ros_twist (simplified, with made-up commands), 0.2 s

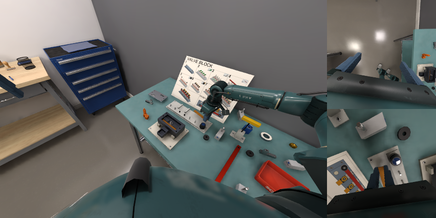R 474 -336 898, -1 -1 -100, -42 91 0, 15. L 403 400 1210, 24 8 -97, 34 -94 0, 110. Base. Head -10 45. Camera 109 -14 1393, 70 -12 -71, -17 -98 0

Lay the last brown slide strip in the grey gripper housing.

right_twist: {linear: {x: -0.019, y: 0.127, z: 0.122}, angular: {x: -0.07, y: 0.12, z: 0.11}}
right_gripper: {position: 0.000}
left_twist: {linear: {x: 0.000, y: 0.000, z: 0.000}, angular: {x: 0.00, y: 0.00, z: 0.00}}
left_gripper: {position: 0.110}
cmd_vel: {linear: {x: 0.000, y: 0.000}, angular: {z: 0.00}}
head: {pan: 0.00, tilt: 0.00}
